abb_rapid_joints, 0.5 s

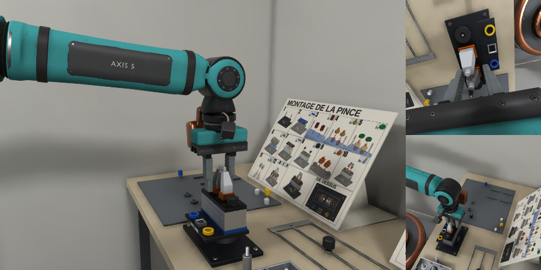R joints 10 -4 102 0 82 -90, 605 -100 123, 0 0 -100, -98 18 0, 36. Camera 221 -653 364, 52 83 -19, 85 -53 -1
MoveAbsJ [10.4,-4.2,101.8,0.0,82.3,-90.3], vmax, fine, tool0;
g_MoveTo 35.8;

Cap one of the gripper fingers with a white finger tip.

MoveAbsJ [9.2,-2.1,91.7,-0.1,90.4,-89.1], vmax, fine, tool0;
